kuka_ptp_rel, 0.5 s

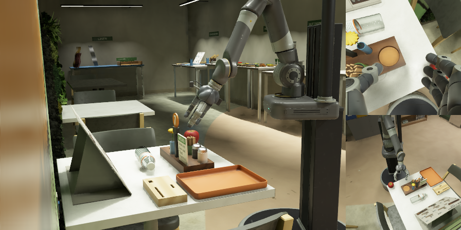R joints -7 12 19 140 89 -22 34, 518 137 883, 56 -3 -83, -3 -100 1, 89, tips 0 -57 176, 30 55 178, 0 55 178, -30 55 178. Torso joints 680. Base. Camera 482 1779 1214, 7 -98 -18, -100 -7 -3

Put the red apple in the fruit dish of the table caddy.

PTP_REL {A1 18.11, A2 2.38, A3 4.27, A4 1.84, A5 -41.45, A6 8.31, A7 17.83}
GRIP(89.7)
